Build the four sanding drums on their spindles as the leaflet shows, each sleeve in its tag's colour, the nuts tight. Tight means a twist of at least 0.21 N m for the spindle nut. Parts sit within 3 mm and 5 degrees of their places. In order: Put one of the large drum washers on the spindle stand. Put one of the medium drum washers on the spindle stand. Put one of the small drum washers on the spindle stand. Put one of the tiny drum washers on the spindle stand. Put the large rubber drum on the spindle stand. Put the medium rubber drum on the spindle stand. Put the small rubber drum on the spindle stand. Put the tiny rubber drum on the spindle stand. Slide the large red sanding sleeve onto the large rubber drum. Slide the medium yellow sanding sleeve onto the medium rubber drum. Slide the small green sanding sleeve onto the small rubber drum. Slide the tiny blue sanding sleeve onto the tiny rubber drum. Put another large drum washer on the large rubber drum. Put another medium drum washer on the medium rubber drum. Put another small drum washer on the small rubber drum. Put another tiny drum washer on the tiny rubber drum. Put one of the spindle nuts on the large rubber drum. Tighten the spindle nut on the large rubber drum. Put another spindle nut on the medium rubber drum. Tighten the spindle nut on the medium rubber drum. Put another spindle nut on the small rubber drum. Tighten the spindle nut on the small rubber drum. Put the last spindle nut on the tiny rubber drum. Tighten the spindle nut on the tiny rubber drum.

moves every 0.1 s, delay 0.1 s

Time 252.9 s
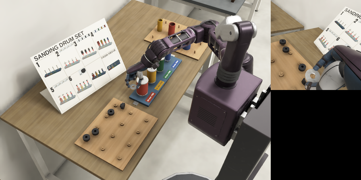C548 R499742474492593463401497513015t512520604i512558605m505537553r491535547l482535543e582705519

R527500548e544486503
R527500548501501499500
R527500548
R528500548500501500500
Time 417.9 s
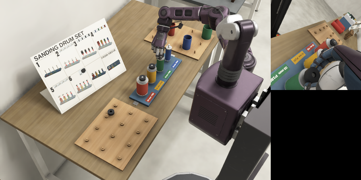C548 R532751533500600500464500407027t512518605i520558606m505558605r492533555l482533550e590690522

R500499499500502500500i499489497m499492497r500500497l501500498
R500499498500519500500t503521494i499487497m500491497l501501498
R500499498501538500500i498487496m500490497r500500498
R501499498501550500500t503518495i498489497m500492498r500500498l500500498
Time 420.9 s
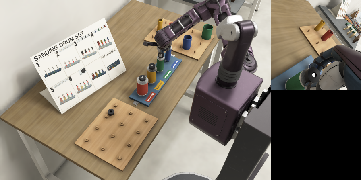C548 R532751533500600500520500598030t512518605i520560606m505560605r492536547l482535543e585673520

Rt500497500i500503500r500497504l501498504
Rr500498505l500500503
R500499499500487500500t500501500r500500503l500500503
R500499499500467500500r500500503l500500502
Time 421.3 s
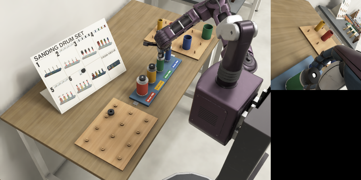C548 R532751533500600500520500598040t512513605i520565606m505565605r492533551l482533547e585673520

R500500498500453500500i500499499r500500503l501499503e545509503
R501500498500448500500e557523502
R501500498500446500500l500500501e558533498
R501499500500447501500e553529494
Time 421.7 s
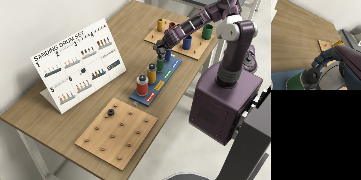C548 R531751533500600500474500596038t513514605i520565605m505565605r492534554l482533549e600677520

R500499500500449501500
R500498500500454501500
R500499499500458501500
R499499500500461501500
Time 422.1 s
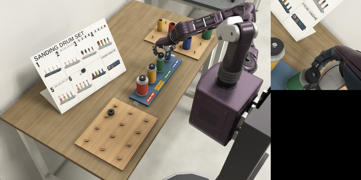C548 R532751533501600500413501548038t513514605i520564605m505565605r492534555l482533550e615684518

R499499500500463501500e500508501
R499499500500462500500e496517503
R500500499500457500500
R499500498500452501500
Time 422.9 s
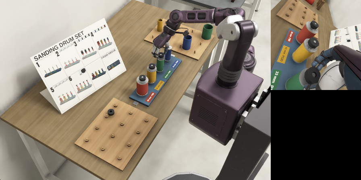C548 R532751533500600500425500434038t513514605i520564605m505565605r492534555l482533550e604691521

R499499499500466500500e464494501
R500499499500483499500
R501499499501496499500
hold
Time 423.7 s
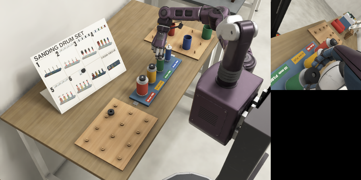C548 R532751533500600500464500407037t513515605i520564605m505564605r492534555l482533550e590690522

Rt500505500i500496500m500495500
Rt500500499i500496500m500495500
Rm500499500
Rt500507499i500499500m500498499
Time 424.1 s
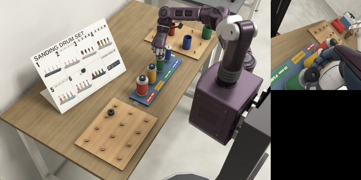C548 R532751533500600500464500407028t513518605i520559605m505559605r492534555l482533550e590690522

Rt501516497i499496499m500495498r500500498l501500498
Rt502523494i499493498m499491497
Rt502522494i499491498r500500497
R500499498500506500500i499490497m500490496l500500498
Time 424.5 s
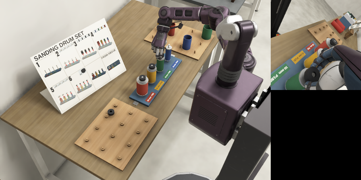C548 R532751533500600500464500407025t513520604i520559605m505558605r492534554l482533548e590690522

R500499498500524500500r500500498
R500499498500542500500r500500498l500500498e540495499
R501499498501552500500t502521493r500500498l500500498
R501499498500553500500
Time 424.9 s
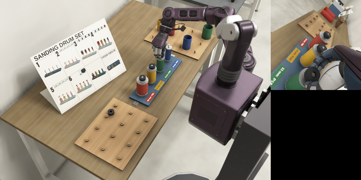C548 R532751533501600500445500417025t512521604i520558605m506557605r492534552l482533547e598689521

R500499499500550501500i498491498r500500498l500501498
R500500499500547501500e526487493
R500500499501543500500
R500500498500541500500t504521494r499501499l500501499e514494496
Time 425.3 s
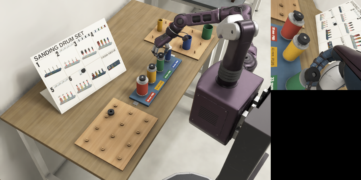C548 R532751533501600500402501480025t511521604i520558605m506558605r492533549l482534544e613686519

R499500498499539500500e510507498
R499500498500541500500e508516499
R499500499500543500500
R499499499501548500500t505521494r500501499
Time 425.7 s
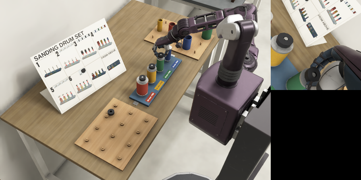C548 R532751533501600499404501528025t511521604i520558605m506558605r491534548l482535543e617686518

R499499499501551500500
R499500499501553500500
R499500499500554500500
R498501498500552499500
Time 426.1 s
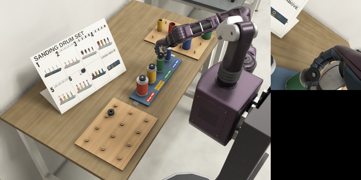C548 R532751533500600500450500586025t512521605i520558605m506558605r491535547l482535543e609689520

R498501498500551499500e434447499
R500499500501539498500t507520493m499489496r500501499e445448494
R500498500501522498500
R500499500
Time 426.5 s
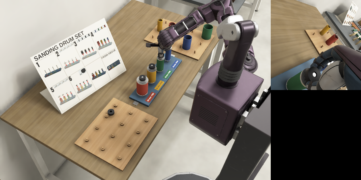C548 R532751533499600500513500599024t511522604i520558605m505559605r491535547l482535543e588675520

hold
hold
Rt502516496i499492498m500493498
Rt500505499i500497499m500498499
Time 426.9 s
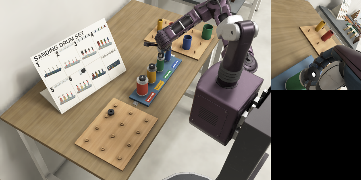C548 R532751533500600500519500598024t514521604i520558605m504557605r492536547l482535543e586674520

Rt500499500i500501500m500501500
Rt500497500i500503500m500503500
Rt500496500i500505500m500505500
Rt500494500i500506500m501507500r500499503l500498502
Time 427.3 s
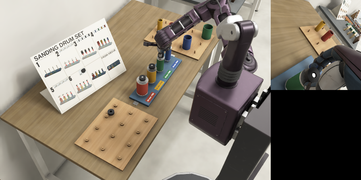C548 R532751533500600500519500598030t513518605i520560605m504560605r492536547l482535543e585674520

Rt500496500i500503500m501504500l500499502
Rr500498506l500498505
R500500499500497500500
R500500499500480500500r500500503l500500503e516497501
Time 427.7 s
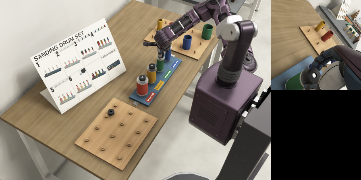C548 R532751533500600500519500598038t513514605i520564605m505565605r492534551l482533547e585674520

R500499499500461500500r500500503l501500501
R501499498500449500500r500500502l501500501e551513502
R501500497500447501500e559529500
R501500498500447501500r500500501l500500501e558534497
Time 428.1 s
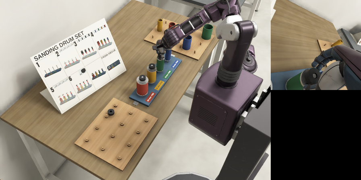C548 R532751533501600500466501594039t513513605i520564605m505565605r492534555l482533549e596675520

R501498500500448501500l500500501
R501498501500452500500
R499500499500456501500
R499500499500459501500e506502498
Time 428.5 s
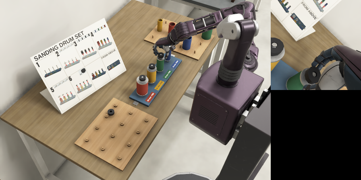C548 R532751533501600500413501550039t513513605i520564605m505565605r492534555l482533550e614683519

R499499501500462501500e505508499
R500499501500464501500e499514501
R500499500500461500500e495518503
R499499498500455500500
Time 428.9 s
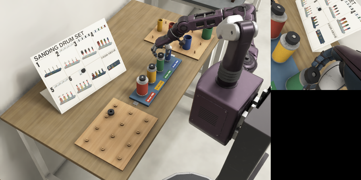C548 R532751533501600500400501499039t513513605i520564605m505565605r492534555l482533550e616686518

R499499497500450500500
R499499498500447501500
R499500498500447501500e458504506
R499500498500446500500
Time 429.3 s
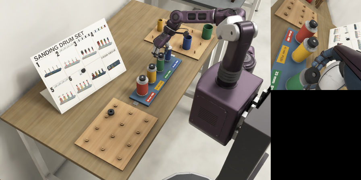C548 R532751533500600500423500436039t513513605i520564605m505565605r492534555l482533550e607691520

R499500499500456500500e456497502
R500500499500476499500
R501498500501492499500
hold
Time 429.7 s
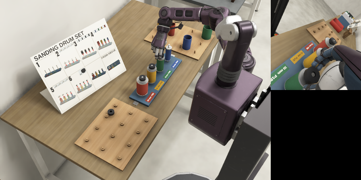C548 R531751533500600499463499407039t513513605i520564605m505565605r492534555l482533550e591691522

R501500498
Rt499505500i500496500m500496500
hold
Rt500505500i500496500m500496500
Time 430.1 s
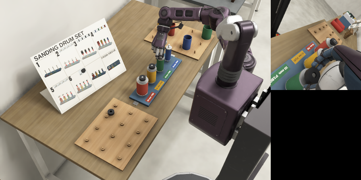C548 R532751533500600500463500407035t513515605i520562605m505563605r492534555l482533550e591691522

Rt500505500i500496500m500496500
Rt500504500i500496500m500496500
Rt500499500i500498500m500496500
Rt501506498i500497499m500498499
Rt502515496i499494498m500495498r500500498l500500498
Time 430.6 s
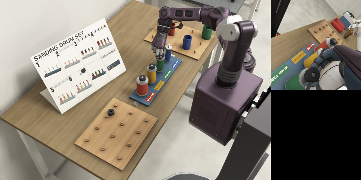C548 R532751533500600500463500407028t512518605i520559605m505558605r492534555l482533550e591691522

R500499499500502500500t502522493i499491497m500493497l501500498
R500499499500518500500t502521494i499491498r500500497
R500499498500538500500i499490498m500492497l501500498e535495500
R500499498501550500500r500500498
R500499498500553501500r500500498l500500498
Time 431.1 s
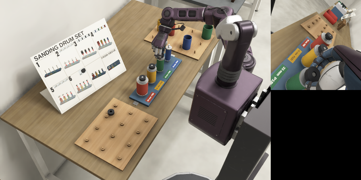C548 R532751533501600500442501419025t512521604i520559605m505558604r492534553l483533548e597690522

R500499499500550501500r500500498l500500498
R500499499500548500500e529489493
R500499499501544500500r500500498l500500498
R500500498500541501500
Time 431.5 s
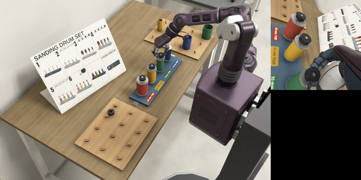C548 R532751533501600500403501476025t512521604i521558605m505558604r492534551l482533545e612687519

R499500498499538501500e512503497
R499500498499541500500t504519494r500501498l500501499
R499500499500544499500
R499499499501548500500
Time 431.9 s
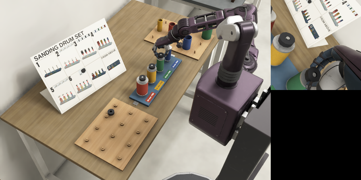C548 R532751533500600499405501531024t511521604i520558605m505558604r492534549l482533544e617686518

R499499499501551500500
R499499499501552500500
R499500499500553499500e459499507
R498500498500553499500t504519494i498490497m500491497r499501499l500501499e449480506
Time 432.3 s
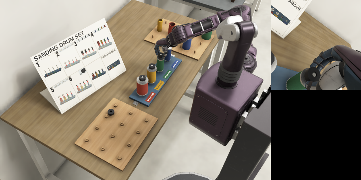C548 R532751533500600499446500584025t512521604i521558605m505558604r492535548l482534543e610688520

R498500498500552499500e438459500
R499499499501543499500e442456494
R500498500501524498500
hold
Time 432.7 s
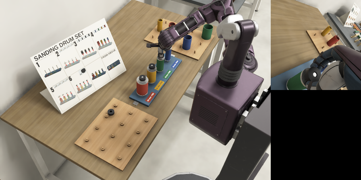C548 R532752533499600499505501600024t511521604i520558605m505558604r491535547l482535542e588676520

R500499500500502499500
hold
hold
Rt504516496i499492498m499493498r500501500
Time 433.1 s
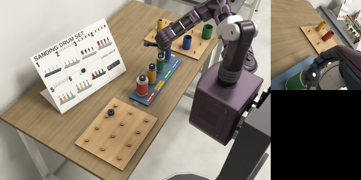C548 R532751533499600500519500598025t512521604i520558605m505558605r491535547l482535542e586674520

Rt502506499i499497499m500497499
Rt500499500i500501500m500501500r500499500
Rt500497500i500503500m501503500r500499500
Rt500496500i500505500m500505500
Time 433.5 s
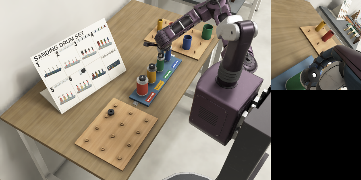C548 R532751533500600500519500598028t512519604i520559605m505559605r491535547l482535542e585674520

Rt501494500i500506500m500506500r500499502l500500502
Rt500496500i500503500m500504500r500499505l500499502
Rt500498500r500499504l501498505
R501500499500498500500l500499503
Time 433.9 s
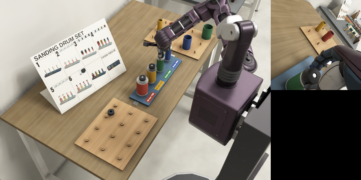C548 R532751533500600500519500598038t512514604i520565605m505565605r491534550l481534544e585674520

R500500499500481500500r500501503
R500499499500462500500l500500501
R501499498500451500500r500500504l501500501e549512502
R501499498500448500500r500500502l501500501e556525500
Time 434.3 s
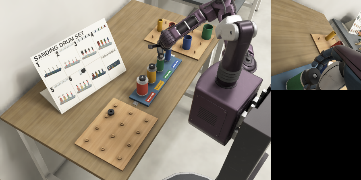C548 R531751533500600500485500599038t512514604i520564605m505565605r491535553l482533547e592674520

R500500498500447501500l500500501e556531497
R500499500500447501500r500500501l500500501e546524494
R501499500500451501500l500500501
R500500499500455501500l500500501
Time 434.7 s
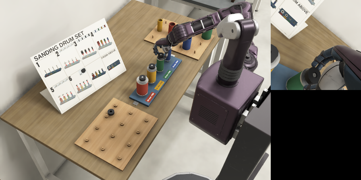C548 R532751533501600499423501564038t512514604i520564605m505565605r492534555l482533548e612684519

R499499499500458501500
R499499500500461501500
R499499500500463501500l501500501
R500499500500462500500
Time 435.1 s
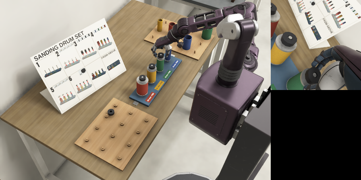C548 R532751533501600500401501512038t512514604i520564605m505565605r492534556l482533549e615683518

R500499499500458500500
R499499498500454501500
R498499498500450501500
R499499498500448500500
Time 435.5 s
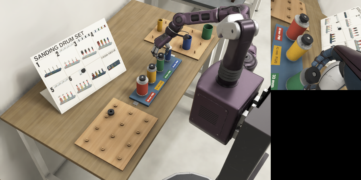C548 R532751533500600500411500454038t512514604i520564605m505565605r492534556l482533550e610687520

R499500498500448500500
R499500498500454500500e457503502
R500499499500471500500
hold
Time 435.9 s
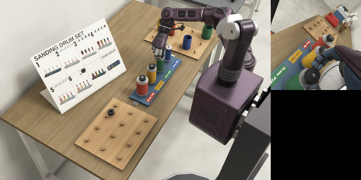C548 R531752533499600499458499409038t512514604i520564605m505565605r492534556l482533550e594691522

R501499499
hold
Rt500502500i500498500m500499500
Rt500505500i500496500m500496500
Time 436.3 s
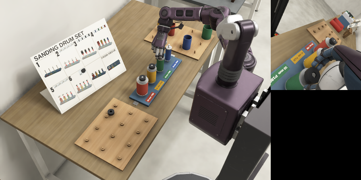C548 R532751533500600500462500408038t512514604i520564605m505565605r492534556l482533550e591690522

Ri500496500
Rt500505500i500496500m500496500
Rt500504500i500496500m500496500
Rt500499500i500496500m500496500
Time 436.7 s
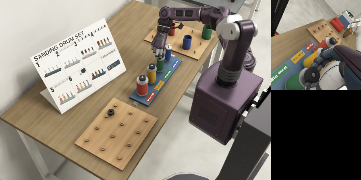C548 R532751533500600500462500408029t512518604i520560605m505560605r492534556l482533550e591690522

Ri500501500m500496500
Rt501506499i499498500m500499500r500500499
Rt501515497i499494499m500496499r500500497l500500498
Rt502519495i499492498m500494497
Rt501514497i499493499
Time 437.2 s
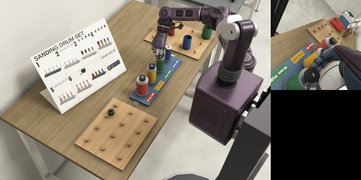C548 R532751533500600500462500408027t512519604i520559605m505558605r492534555l482533550e591690522

R500500498500514500500t502514497i499492498m499492498r500500498l500500498
R500500498500534500500m499493498r500500498
R501499498500548500500t502516496i499492498m499493498r500500498l501500498
R501499499500552500500t502519495i499491498m500492498r500500498l501501498
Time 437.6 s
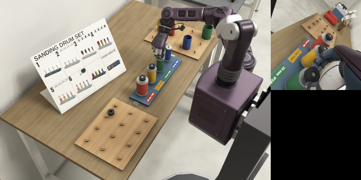C548 R532751533500600500443500418025t512520604i520558605m505557605r492534552l482533547e597690522

R501500499500550500500t503521494i499490498m500491497r500500498
R501500499501548500500r500500498l500500498
R500500498501545500500i498490497r500500498l500500498e520484494
R500500498500541500500t504520494i498489497r500501498
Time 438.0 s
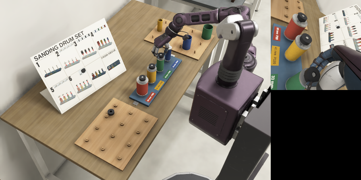C548 R532751533501600500404501473025t511521604i520558605m505558605r492534550l482534545e612688519

R500500498500538501500e510497497
R500500498500539500500
R500500498500540500500
R499500498500542500500r500501499l500501499
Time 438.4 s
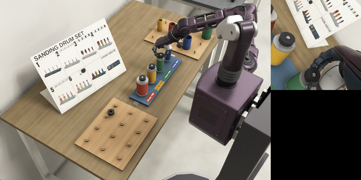C548 R532751533500600500404501529025t511521604i520558605m505558605r492535548l482534543e616685518

R499500498501547500500
R499500498501551499500
R499500499501552499500
R499500498501552499500e454490506
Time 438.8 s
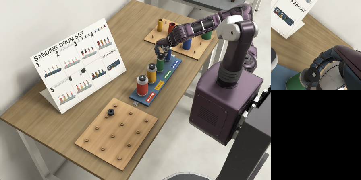C548 R532751533500600499440501580025t511521604i520558605m505558605r492536547l482535542e611687520

R498501498500552499500e441469502
R498500499501548499500e438457496
R499499499501532499500
Rt506520494m500490496r499501500e483489497
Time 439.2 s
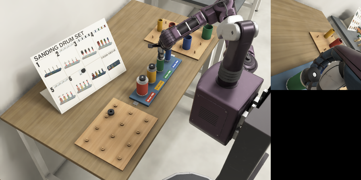C548 R532752533499600499506501600025t510521604i520558605m505558605r492536547l482535542e590677521

R500499500
R500499500501500499500
hold
Rt505520494i499490497m500491497
